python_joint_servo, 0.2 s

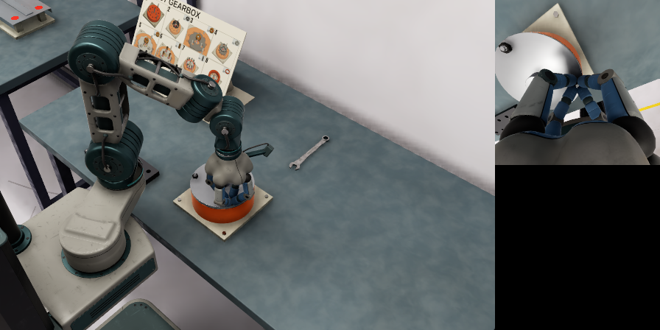R joints -27 80 -5 133 0 52 112, 367 -134 957, 0 0 -100, -96 -27 0, 8, tips 0 -16 157, 14 0 155, 0 11 156, -14 0 157. Torso joints 590. Base. Camera -242 -740 1966, 52 46 -72, 67 -74 0
arm.servo_j([-0.469, 1.388, -0.079, 2.314, 0.002, 0.907, 1.946])
arm.gripper.move(0.008)
arm.move_thumb(0.000, -0.016, 0.157)
arm.move_index(0.014, 0.000, 0.155)
arm.move_middle(0.000, 0.011, 0.156)
arm.move_ring(-0.014, 0.000, 0.157)
torso.move(0.590)
base.move(0.000, 0.000, 0.000)

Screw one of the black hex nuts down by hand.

arm.servo_j([-0.440, 1.353, -0.093, 2.331, 0.000, 0.902, 1.422])
arm.gripper.move(0.005)
arm.move_thumb(0.000, -0.015, 0.157)
arm.move_index(0.013, 0.000, 0.155)
arm.move_middle(0.000, 0.009, 0.155)
arm.move_ring(-0.013, 0.000, 0.157)
